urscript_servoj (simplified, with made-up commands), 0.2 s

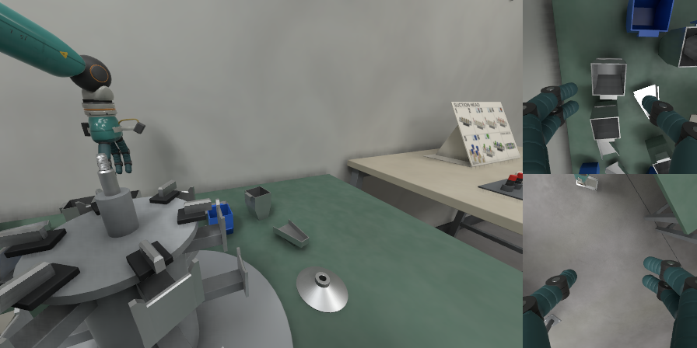R joints 77 116 -44 120 120 -99 16, 298 -409 389, -1 0 -100, 97 26 -1, 76, tips 0 -47 145, 12 46 147, -12 46 146. L joints 84 97 -101 79 -69 64 -136, 398 606 147, -1 1 -100, -64 -77 -1, 73, tips 0 46 145, 12 -44 147, -12 -44 147. Torso joints 473. Base. Head 30 21. Camera 188 47 324, 81 47 -36, 50 -87 0
right: servoj([1.3352, 2.0235, -0.7747, 2.0888, 2.0903, -1.7319, 0.2858])
right: rq_move(102)
right: set_thumb([0.000, -0.047, 0.145])
right: set_index([0.012, 0.046, 0.147])
right: set_middle([-0.012, 0.046, 0.146])
left: servoj([1.4643, 1.6981, -1.7646, 1.3716, -1.2071, 1.1137, -2.3807])
left: rq_move(107)
left: set_thumb([0.000, 0.046, 0.145])
left: set_index([0.012, -0.044, 0.147])
left: set_middle([-0.012, -0.044, 0.147])
set_torso([0.473])
set_base([0.000, 0.000, 0.0000])
set_head([0.5252, 0.3670])

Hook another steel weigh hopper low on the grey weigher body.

right: servoj([1.3353, 2.0251, -0.7749, 2.0891, 2.0910, -1.7313, 0.2846])
right: rq_move(101)
left: servoj([1.4207, 1.6623, -1.7685, 1.3275, -1.1895, 1.0689, -2.4039])
left: rq_move(101)
left: set_thumb([0.000, 0.047, 0.145])
left: set_index([0.012, -0.046, 0.147])
left: set_middle([-0.012, -0.046, 0.147])
set_base([0.000, 0.000, 0.0003])
